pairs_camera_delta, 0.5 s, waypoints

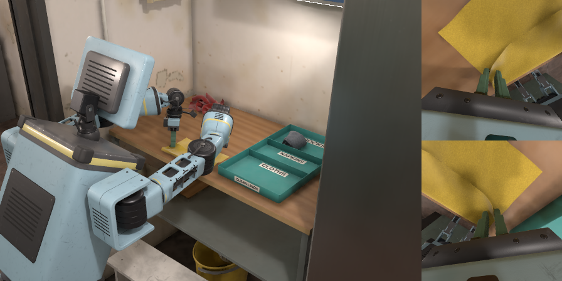R -5 80 1849, -20 90 39, 98 14 17, 14. L -164 14 1974, -6 96 28, 3 28 -96, 14. Base. Camera 969, 0 -88 -47

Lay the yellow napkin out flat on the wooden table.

R: position x=+13 y=-1 z=+0 rotation rx=+4.4 ry=+3.8 rz=-6.1 grip=+22 | L: position x=-1 y=-8 z=+11 rotation rx=+7.3 ry=+1.2 rz=-3.7 grip=+22 | base forward=+0 left=+0 turn_left=+0.0
